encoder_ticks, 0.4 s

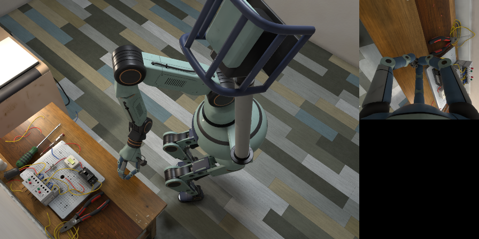R joints -8 45 133 -46 -49 48, 354 198 69, 33 61 -72, 93 -10 34, 12, tips 0 -18 146, 5 3 141, -15 9 146. Torso joints 138. Camera 225 747 1394, -8 -53 -84, -100 7 6
1960,2562,3563,1529,1491,2597,12,0,-18,146,5,3,141,-15,9,146,138

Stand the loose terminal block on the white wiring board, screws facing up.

2023,2539,3475,1458,1553,2726,0,0,-9,142,5,4,141,-9,-2,141,138
